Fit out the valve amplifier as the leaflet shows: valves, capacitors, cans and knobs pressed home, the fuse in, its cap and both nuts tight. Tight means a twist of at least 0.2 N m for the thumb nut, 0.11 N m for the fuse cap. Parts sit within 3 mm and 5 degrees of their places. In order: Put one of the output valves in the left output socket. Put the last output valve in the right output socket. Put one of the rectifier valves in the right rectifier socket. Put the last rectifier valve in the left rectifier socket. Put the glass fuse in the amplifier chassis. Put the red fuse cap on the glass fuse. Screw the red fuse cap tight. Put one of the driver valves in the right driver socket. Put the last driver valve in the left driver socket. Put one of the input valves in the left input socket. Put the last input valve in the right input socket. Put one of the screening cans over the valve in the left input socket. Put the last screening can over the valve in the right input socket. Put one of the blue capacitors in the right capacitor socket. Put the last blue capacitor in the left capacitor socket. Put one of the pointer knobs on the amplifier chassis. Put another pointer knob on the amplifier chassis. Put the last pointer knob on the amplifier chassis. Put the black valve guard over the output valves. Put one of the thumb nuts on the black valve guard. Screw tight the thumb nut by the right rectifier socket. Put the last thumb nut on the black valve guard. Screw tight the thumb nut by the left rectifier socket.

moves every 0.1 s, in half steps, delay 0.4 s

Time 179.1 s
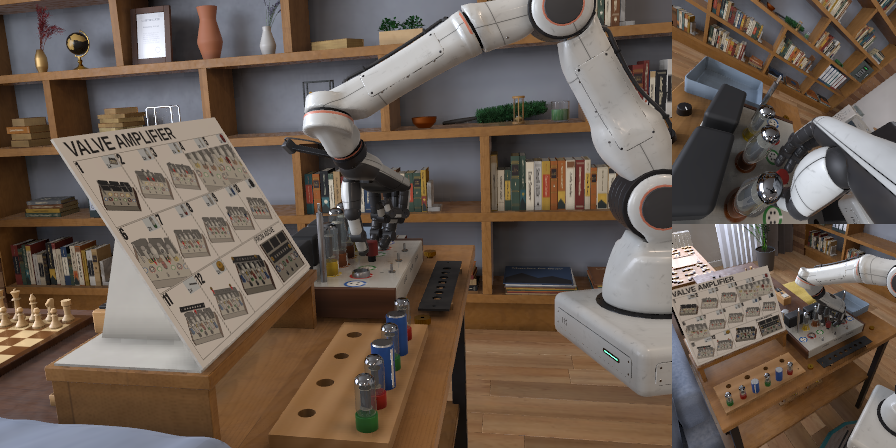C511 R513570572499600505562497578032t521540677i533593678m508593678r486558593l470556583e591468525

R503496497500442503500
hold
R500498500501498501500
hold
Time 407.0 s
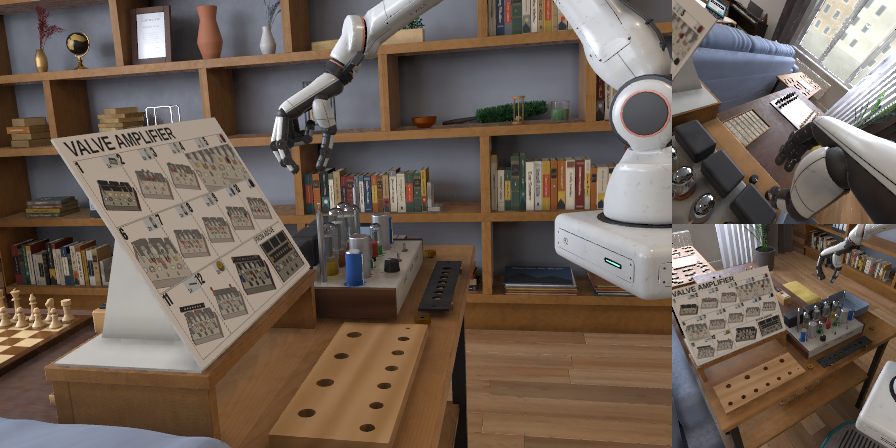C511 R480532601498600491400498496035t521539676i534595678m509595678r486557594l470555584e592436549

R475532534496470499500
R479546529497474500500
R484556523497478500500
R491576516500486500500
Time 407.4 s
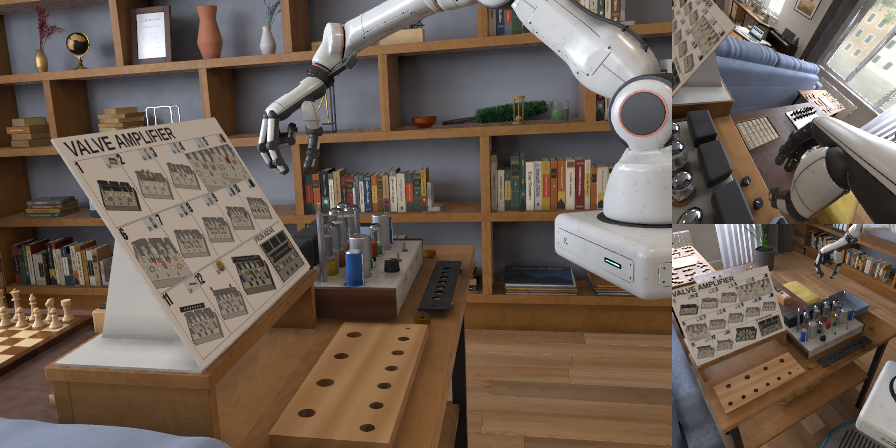C511 R474534610501599488405497469035t521539676i534595677m509595678r486557594l470555584e581451563

R496592507500492500500
R500598500500494500500
R501600499
R501590499500498500500
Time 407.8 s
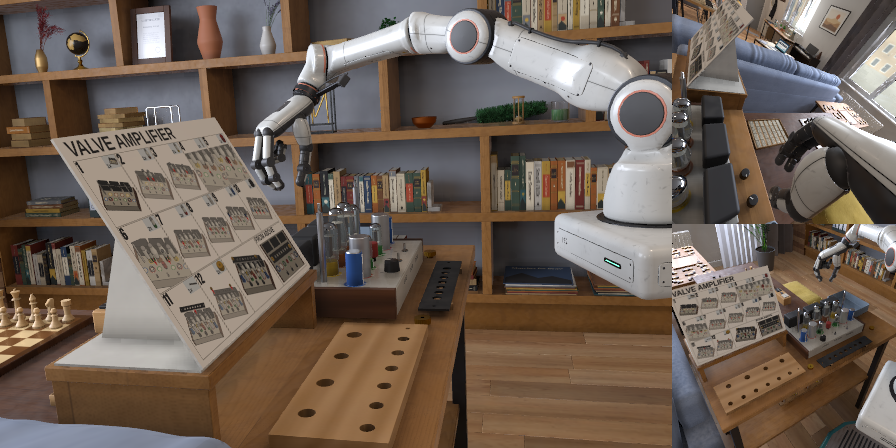C511 R470543616504599486412497452035t521539676i534595678m509595678r486557594l470555584e570474574

R501574499
R501554499500498503500
R501536499
R503518500501500501500
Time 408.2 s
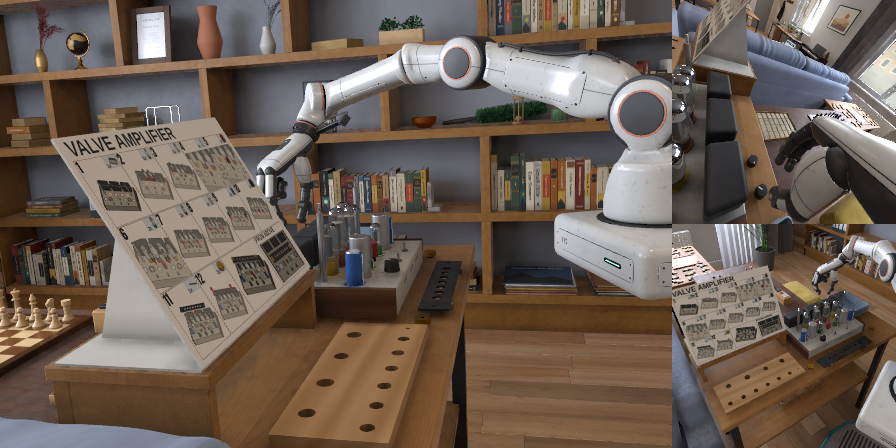C511 R470567617506599486415497447035t521539676i534595678m509595678r486557594l470555584e567486577

hold
hold
hold
hold
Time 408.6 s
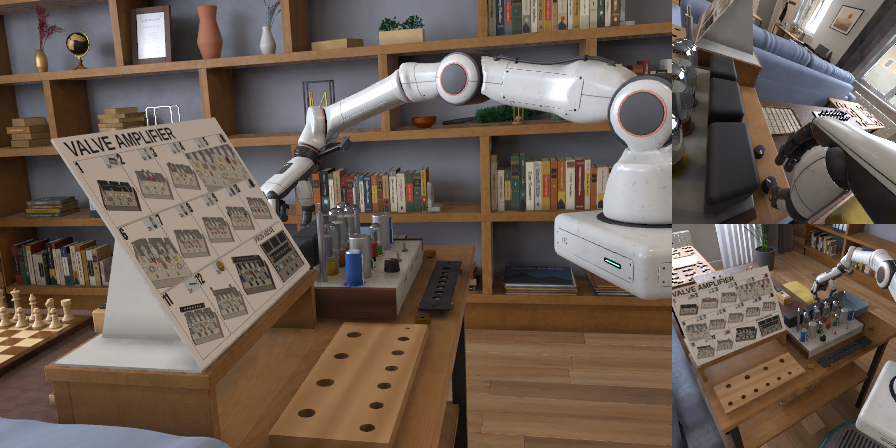C511 R470578617505599486416497446035t521539676i534595678m509595678r486557594l470555584e566493579

hold
hold
R501498496
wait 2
R503496500
hold
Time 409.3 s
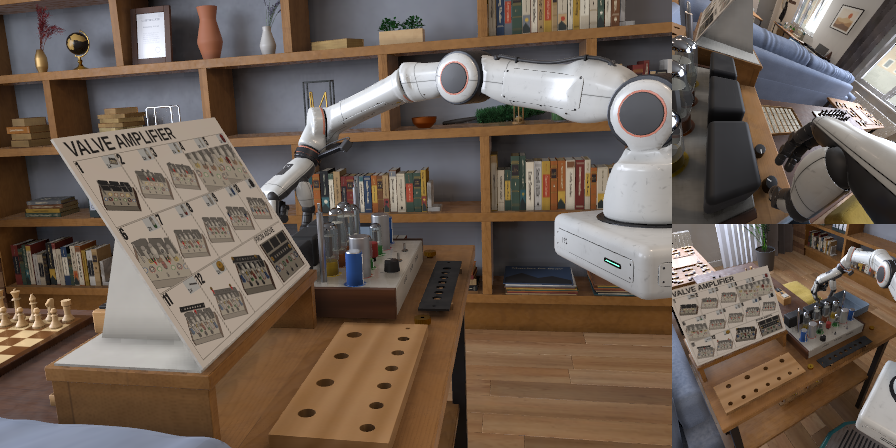C511 R470578617505599486416497446035t521539676i534595677m509595678r486557594l470555584e566493579

R504500498
R504508496
R503516497
R504522498
R504526498
R501526499
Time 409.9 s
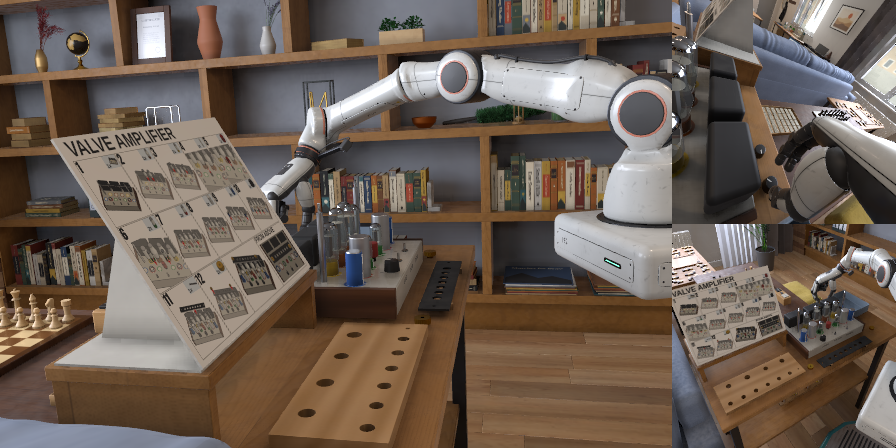C511 R470578617505599486416497446035t521539676i534595678m509595678r486557594l470555584e566492579

R501522499
R503514497
R503506497
hold
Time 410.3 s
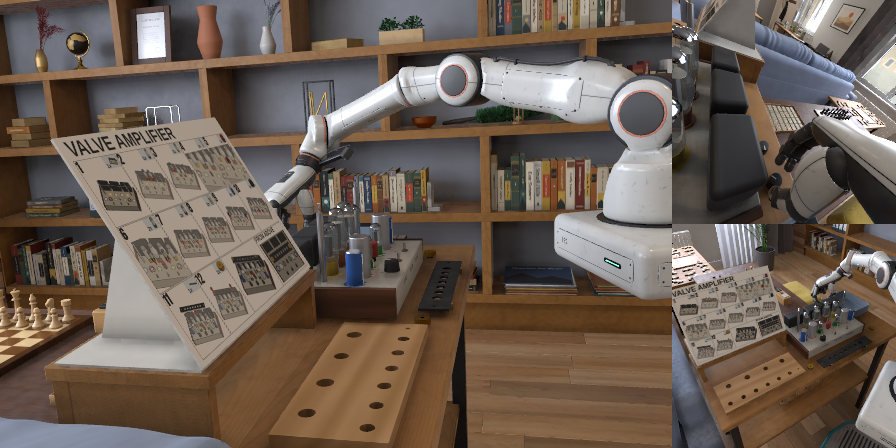C511 R470584616505599486416497446035t521539676i534595677m509595678r486557594l470555584e565494579

hold
hold
Rt501504500i500497500m500495500
hold
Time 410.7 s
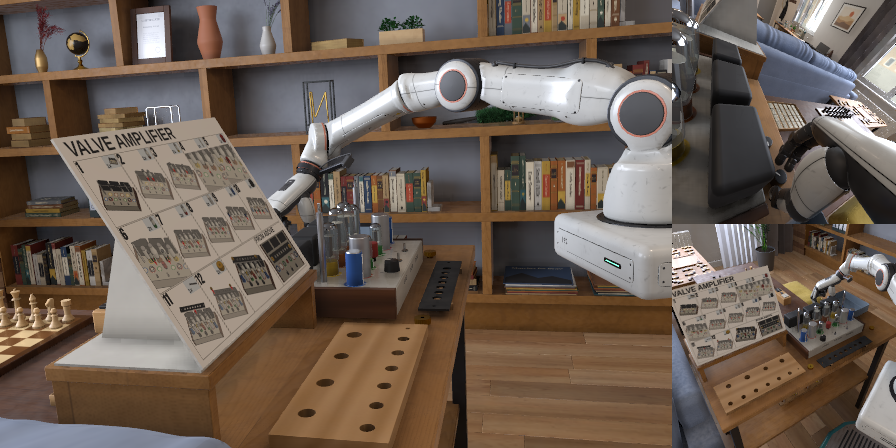C511 R470588616505599486416497446035t521539676i534595678m509595678r486557594l470555584e565496579

Ri500497500m500495500
Rt500503500i500497500m500495500
Ri500497500m500495500
Rt500503500i500497500m500495500
Rt500499500i500496500m500499500
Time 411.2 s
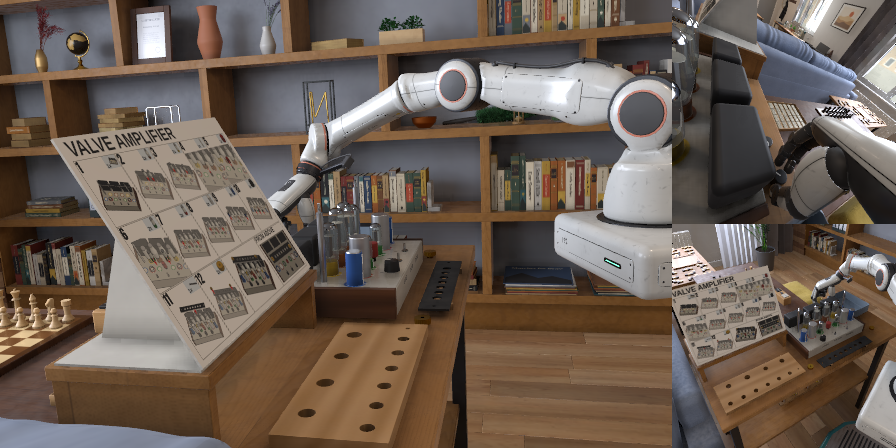C511 R470588616505599486416497446028t521542676i534592678m509590678r486557594l470555584e565496579

Rm500501500
Rt500498500i500496500
Ri500496501
hold
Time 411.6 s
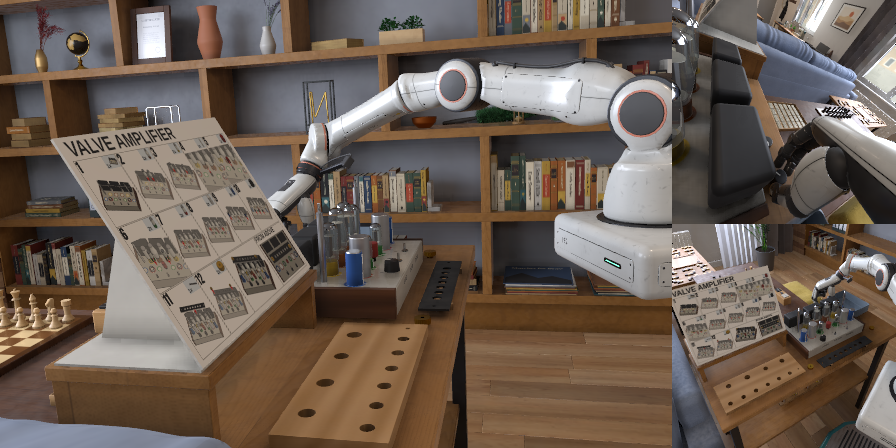C511 R470588616505599486416497446022t522544676i534588678m509586678r486557594l470555584e565496579

Ri499495500
Rt500505499i499497499m500497499
Rt501511498i499495498m500494498r500500496l501501497
Rt501515496i499495497m499494497l501501496
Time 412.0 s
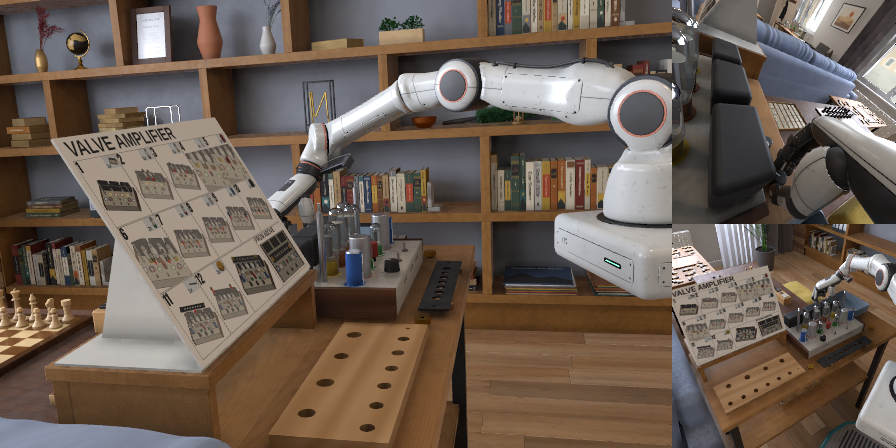C511 R470588616505599486416497446022t521542676i534584678m509587678r486557594l470555584e565496579

R501496499t502514496i499493497m499495497r500500496
R501492499t502516495i498492497m499494497r500500496l501501496
R501486499t502518495i498490497m500492497r500500496
R503482500r500501496l500501497
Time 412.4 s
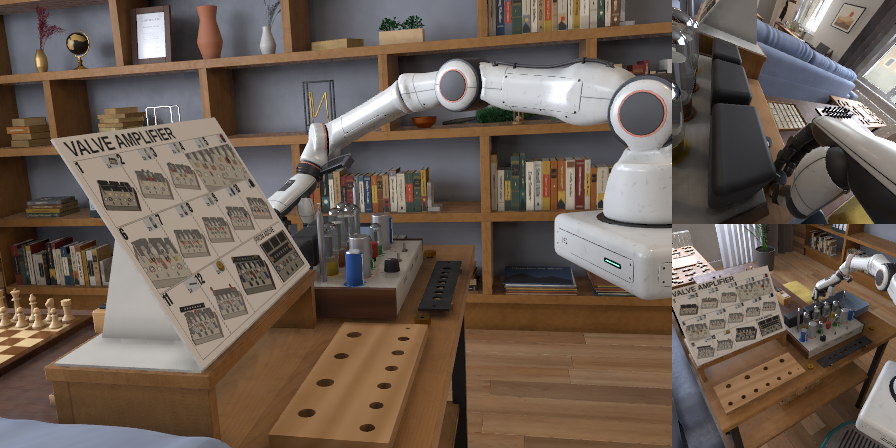C511 R470588616505599486416497446018t521544676i534582678m509584677r486557592l470556582e565496579

R503474500i498490497m500491497r500501496l500501497
R501460499t501517495r500501496l500501497
R501440499
R503418497r499501497l500501497
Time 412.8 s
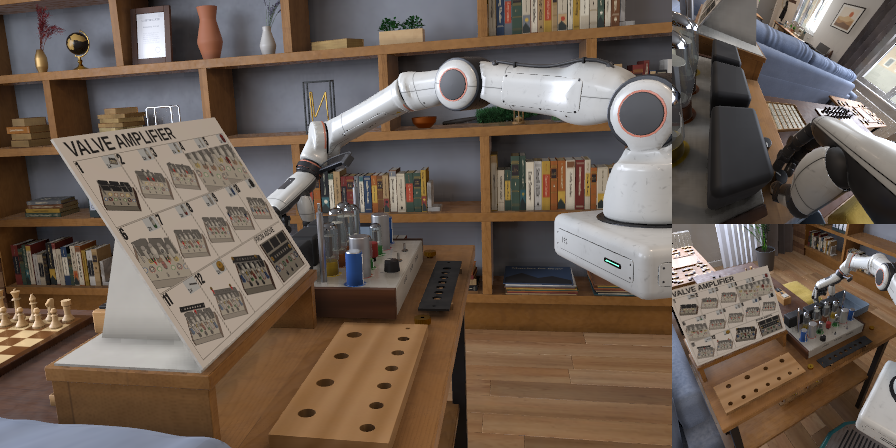C511 R470586616505599486416497446016t522546675i534581678m508585677r486557587l470557578e565496579

R503404497500502500500t501519494i498490496m500490496r499502498
R504398498
R506400497t502522493i497488496m499489495r500502499
R506400497t502525492i497487495m499487494r500502499
